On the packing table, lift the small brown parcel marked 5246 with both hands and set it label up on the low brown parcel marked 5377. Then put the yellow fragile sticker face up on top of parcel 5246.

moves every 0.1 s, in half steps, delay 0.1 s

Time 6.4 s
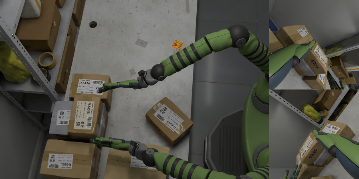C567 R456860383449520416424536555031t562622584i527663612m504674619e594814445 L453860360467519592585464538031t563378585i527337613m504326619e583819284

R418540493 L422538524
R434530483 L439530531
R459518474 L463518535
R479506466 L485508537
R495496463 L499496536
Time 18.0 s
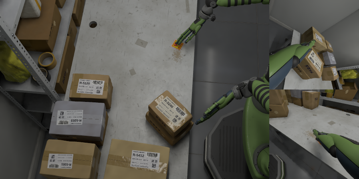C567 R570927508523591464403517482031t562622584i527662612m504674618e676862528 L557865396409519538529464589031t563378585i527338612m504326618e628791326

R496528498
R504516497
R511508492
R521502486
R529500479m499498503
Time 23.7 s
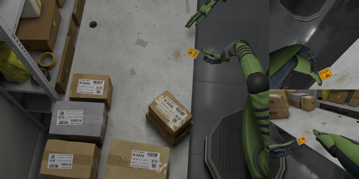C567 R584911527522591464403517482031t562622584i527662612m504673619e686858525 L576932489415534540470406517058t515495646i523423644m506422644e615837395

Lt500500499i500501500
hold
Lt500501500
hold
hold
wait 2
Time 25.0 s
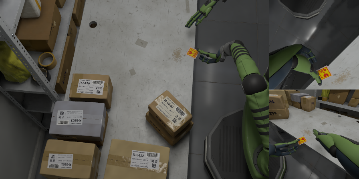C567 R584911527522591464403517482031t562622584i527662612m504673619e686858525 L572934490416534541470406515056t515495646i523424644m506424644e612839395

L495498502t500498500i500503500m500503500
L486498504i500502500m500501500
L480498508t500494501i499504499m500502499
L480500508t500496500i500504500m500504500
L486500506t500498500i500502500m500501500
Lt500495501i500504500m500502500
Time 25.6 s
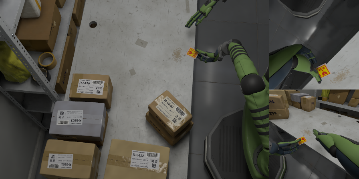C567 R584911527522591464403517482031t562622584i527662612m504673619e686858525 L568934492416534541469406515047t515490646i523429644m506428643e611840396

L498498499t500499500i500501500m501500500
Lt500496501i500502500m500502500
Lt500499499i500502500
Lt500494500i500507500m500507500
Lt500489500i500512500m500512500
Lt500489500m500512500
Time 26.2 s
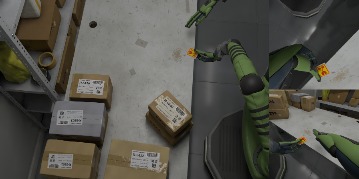C567 R584911527522591464403517482031t562622584i527662612m504673619e686858525 L568934492416534541470406515038t515485646i523434644m506431643e610841396

Lt500495500i500505500m500505500
Lt500501500
Lt500496500i500503499m500501499
Lt500498500i500501500m500502500
Lt500498500i500501500m500501500
Lt500495500i499503499m500502500
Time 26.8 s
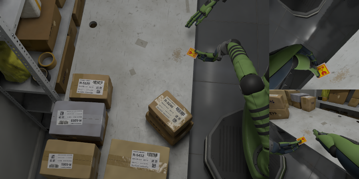C567 R584911527522591464403517482031t562622584i527662612m504673619e686858525 L568934492416534541470406515015t515474647i523444643m506442643e610841396

Lt500496499i500504500m500504500
Lt500496499m500504500
Lt500496500i501503501m500504501
Lt500495499i500504500m500504500
Lt500495499i500505500m500505500
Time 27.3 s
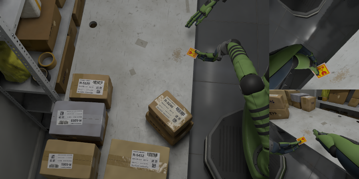C567 R584911527522591464403517482031t562622584i527662612m504673619e686858525 L568934492416534541470406515004t515468646i523449644m506447644e610841396

Lt500496499i500505500m500505500
Lt500501500i500500499m500502500
Lt500496500i499502498m500500499
Lt500492499i498505497m500501498
L501496498t501488499i498506498m500502498
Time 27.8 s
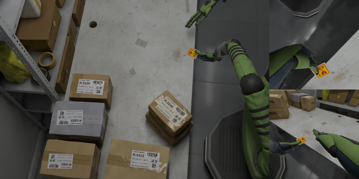C567 R584911527522591464403517482031t562622584i527662612m504673619e686858525 L568934492416534541470406515000t515465646i523451644m506450644e610841396

L501488498499500497500
L504474497498500495500
L504454497496500491500t501490499i499507497
L505440498495500488500
L505440498495500488500m499504498
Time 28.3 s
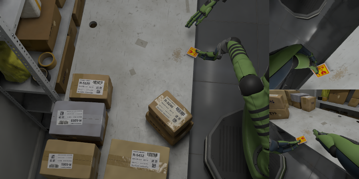C567 R584911527522591464403517482031t562622584i527662612m504673619e686858525 L568930492417538541466407517000t515464646i523451644m506450643e609840395

L504452497
L503472499497500496500
hold
hold
hold
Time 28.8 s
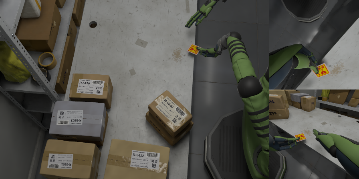C567 R584911527522591464403517482031t562622584i527662612m504673619e686858525 L568923492419542540462409519000t515464646i523452644m506450643e606837392

L499490488501500498500
L494480477499500497500
L484460453497500494500
L476444433496500491500
L468428415495500488500
L463420403493500487500
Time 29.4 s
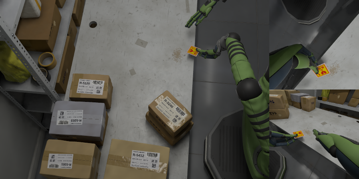C567 R584911527522591464403517482031t562622584i527662612m504673619e686858525 L566918486420545540459411520000t515464646i523452644m506450643e603832386

L462416401494500486500
L461416398492500485500
L461416398492498485500
L462416396491498486500
L460418395491500486500
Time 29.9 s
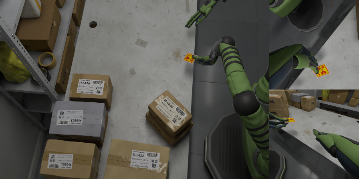C567 R584911527522591464403517482031t562622584i527662612m504673619e686858525 L558901466425555537451416524000t515464646i523452644m506450643e595819365

L460420395493500487500
L459424393494500486500
L458426392494498486500e497466410
L459430390493500487500
L458434387493500487500
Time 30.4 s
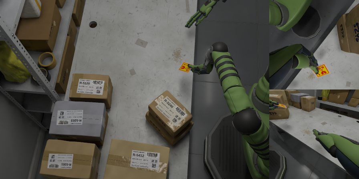C567 R584911527522591464403517482031t562622584i527662612m504673619e686858525 L550885443431564534443423528000t515464646i523452644m506450643e591810344

L457440385493500487500
L456446382493498487500
L455456379494500490500
L454468376494500490500
L454480376496500491500
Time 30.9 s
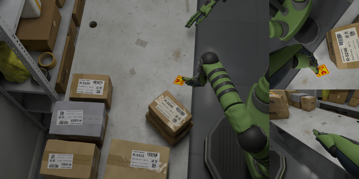C567 R584911527522591464403517482031t562622584i527662612m504673619e686858525 L540874419437571531436430532000t515464646i523452644m506450643e593805325

L453490378495498493500
L459498386497498494500
L462506396
L471514417497500496500
L479524437
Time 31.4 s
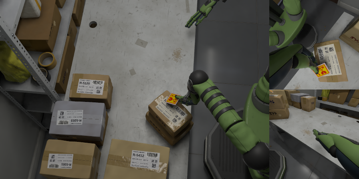C567 R584911527522591464403517482031t562622584i527662612m504673619e686858525 L531872394441576529432434533000t515464646i523452644m506450643e595803310

L488528462
L495526479
L499518493
hold
hold
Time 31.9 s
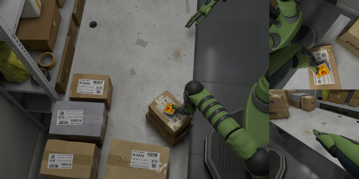C567 R584911527522591464403517482031t562622584i527662612m504673619e686858525 L528877386442576528432435534000t515464646i523452644m506450643e596803306

hold
hold
L502496496t501495500i499503499m500502499
L502494496t500501500i500501500m500501500
L502490496i500499500m500499500
L503490499t500501500i500498500m500498500
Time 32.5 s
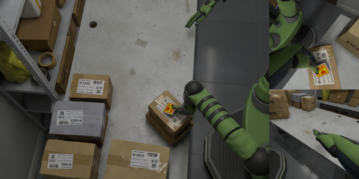C567 R584911527522591464403517482031t562622584i527662612m504673619e686858525 L528877386442576528432435534000t515464646i523451644m506450644e596803306

L503488499t500502501i500497500m500497500
L504488497t500503501i500497500m500497500
L510488494t500510501i500492500m500492500
L519490490t500505500i500497500m500497500
L531488485t500508500i500494500m500494500
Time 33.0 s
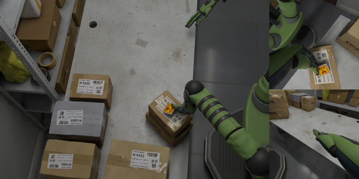C567 R584911527522591464403517482031t562622584i527662612m504673619e686858525 L528875386442576528432435534009t515469647i523446644m506444644e597803306

L538480479i500497500
L546466477t500509500i500491500m500491500
L550452474t500503500i500497500m500497500
L550442474t500507500i500494500m500494500
L550438474t500504500i500497500m500497500
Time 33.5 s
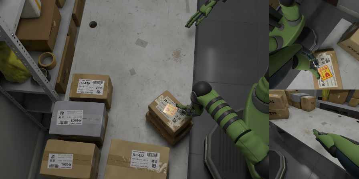C567 R584911527523591464403517482031t562622584i527662612m504673619e686858525 L536870382442576528432435534029t515480647i523437644m506435644e604799301

L547438475t500509500i500492500m500492500
L549438476t500503500i500497500m500497500
L547440475t500507499i500493500m500493500
L546442477t500504499i500497500m500496500
L538450479t501509499i500492500m500492500
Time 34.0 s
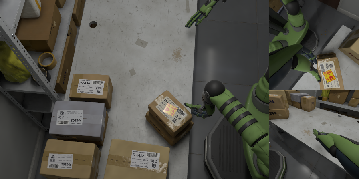C567 R584911527523591464403517482031t562622584i527662612m504673619e686858525 L546857377442576528432435534044t514488646i523430644m506428644e616796297

L529462484t501512499i500488500m500489500
L517478489t500516498i500485500m500485500
L510490494t500511498m500491500
L504496497m500497500
hold
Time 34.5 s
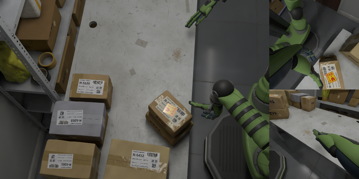C567 R584911527522591464403517482031t562622584i527662612m504673619e686858525 L551850374442576528432435534079t515505644i523412644m506411644e622794295

hold
hold
hold
hold
hold
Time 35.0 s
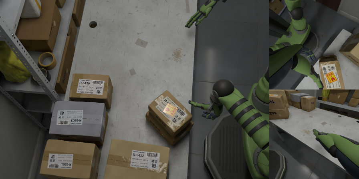C567 R584911527522591464403517482031t562622584i527662612m504673619e686858525 L551850375442576528432435534081t515507644i523411644m506411644e622794295

hold
hold
hold
hold
hold
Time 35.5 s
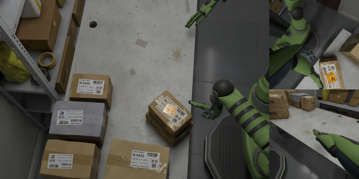C567 R584911527522591464403517482031t562622584i527662612m504673619e686858525 L551850375442576528432435534081t515507644i523411644m506411644e622794295

done
